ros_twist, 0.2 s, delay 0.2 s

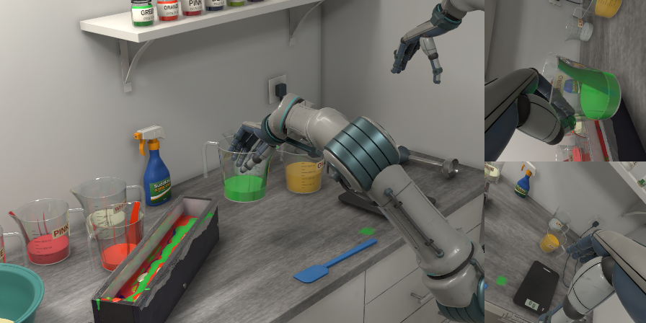R 570 -164 412, 0 0 -100, 99 13 0, 93, tips 15 -10 122, 21 103 119, 4 105 123, -13 105 119, -28 101 98. L 673 244 255, 39 44 -81, -84 53 -12, 0, tips 15 -41 121, 21 -53 121, 4 -55 123, -12 -61 119, -27 -66 108. Camera -519 1003 854, 78 -49 -38, -55 -84 -4

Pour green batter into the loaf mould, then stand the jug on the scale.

right_twist: {linear: {x: 0.000, y: 0.000, z: 0.000}, angular: {x: 0.00, y: 0.00, z: 0.00}}
right_gripper: {position: 0.093}
right_thumb: {thumb_x: 0.000, thumb_y: 0.000, thumb_z: 0.000}
right_index: {index_x: 0.000, index_y: 0.000, index_z: 0.000}
right_middle: {middle_x: 0.000, middle_y: 0.000, middle_z: 0.000}
right_ring: {ring_x: 0.000, ring_y: 0.000, ring_z: 0.000}
right_little: {little_x: 0.000, little_y: 0.000, little_z: 0.000}
left_twist: {linear: {x: -0.053, y: 0.158, z: 0.019}, angular: {x: 0.16, y: -0.15, z: 0.68}}
left_gripper: {position: 0.000}
left_thumb: {thumb_x: 0.000, thumb_y: 0.000, thumb_z: 0.000}
left_index: {index_x: 0.000, index_y: 0.000, index_z: 0.000}
left_middle: {middle_x: 0.000, middle_y: 0.000, middle_z: 0.000}
left_ring: {ring_x: 0.000, ring_y: 0.000, ring_z: 0.000}
left_little: {little_x: 0.000, little_y: 0.000, little_z: 0.000}
